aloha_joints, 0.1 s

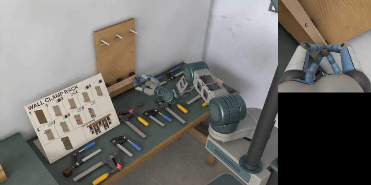R joints -74 90 80 78 -45 -56 37, 758 135 120, 99 13 -7, 14 -97 21, 25, tips 0 -22 157, 22 0 156, 0 22 157, -21 0 157. Torso joints 552. Base. Camera -412 940 1119, 65 -45 -61, -57 -82 0
[-1.285, 1.564, 1.402, 1.369, -0.784, -0.979, 0.637, 0.15, 0.000, -0.022, 0.157, 0.022, 0.000, 0.156, 0.000, 0.022, 0.157, -0.021, 0.000, 0.157, 0.552, 0.000, 0.000, 0.000]

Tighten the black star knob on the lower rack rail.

[-1.221, 1.507, 1.396, 1.416, -0.844, -1.005, 0.826, 0.06, 0.000, -0.011, 0.152, 0.007, -0.001, 0.149, 0.001, 0.006, 0.149, -0.004, 0.000, 0.148, 0.552, 0.000, 0.000, 0.000]
